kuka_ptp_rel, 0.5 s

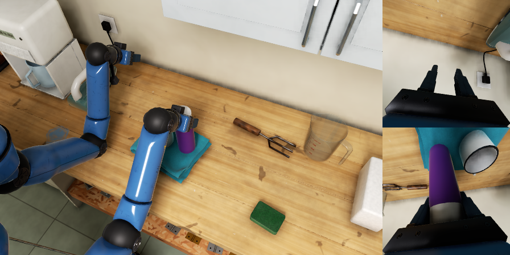R joints -48 55 73 0 -88 0, 571 333 185, 43 48 -76, -74 67 0, 64. L joints 50 38 112 0 -102 0, 470 682 209, 48 57 -67, -76 64 0, 42. Torso joints 579. Camera 434 -278 1001, 14 57 -81, 94 -33 -6

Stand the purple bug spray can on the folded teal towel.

R: PTP_REL {A1 -0.11, A2 -0.91, A3 0.23, A4 -0.08, A5 0.67, A6 0.08}
R: GRIP(54.1)
L: PTP_REL {A1 0.05, A2 0.00, A3 -0.02, A4 0.04, A5 0.02, A6 -0.01}
